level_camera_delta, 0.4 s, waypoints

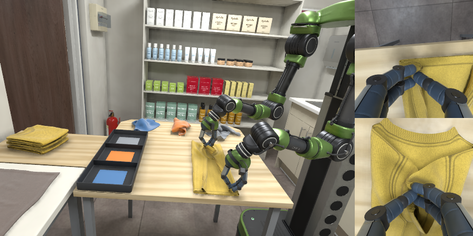R 193 490 985, 0 100 0, 98 0 21, 0, tips 0 -4 145, 12 5 147, -12 5 146. L 252 504 670, 0 100 0, -99 0 17, 0, tips 0 8 145, 12 -5 147, -12 -4 147. Base. Camera 534, 3 34 94, 100 -8 0

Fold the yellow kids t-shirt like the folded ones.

R495509500500500500500t500524485i500480489m500482490 L497502500500500500500t500476486i500520489m500519489 B500500500
